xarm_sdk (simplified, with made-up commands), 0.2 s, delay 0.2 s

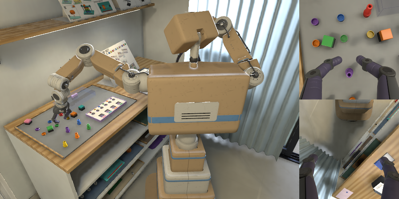R 406 -51 1080, 0 0 -100, 0 100 0, 126, tips 0 -74 146, 0 74 147. L 121 720 863, 28 30 -91, 76 -65 1, 28, tips 0 23 146, 0 -22 146. Base. Camera -848 210 1600, 84 -1 -54, -2 -100 -2
right.set_servo_cartesian([406.4, -51.0, 1080.3, -179.9, -0.2, -180.0])
right.set_gripper_position(850)
right.move_thumb(0.0, -74.4, 146.1)
right.move_index(0.0, 73.6, 146.7)
left.set_servo_cartesian([120.6, 719.8, 862.9, 179.2, -24.2, 49.7])
left.set_gripper_position(192)
left.move_thumb(0.0, 22.8, 145.6)
left.move_index(0.0, -22.3, 146.2)
base.move(0.0, 0.0, 0.0)

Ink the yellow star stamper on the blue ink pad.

right.set_servo_cartesian([406.3, -51.0, 1080.5, -179.9, -0.1, -180.0])
left.set_servo_cartesian([43.3, 681.9, 865.8, 179.3, -21.3, 65.8])
left.set_gripper_position(204)
left.move_thumb(0.0, 23.7, 145.6)
left.move_index(0.0, -22.9, 146.2)
base.move(-0.1, 0.1, 0.0)
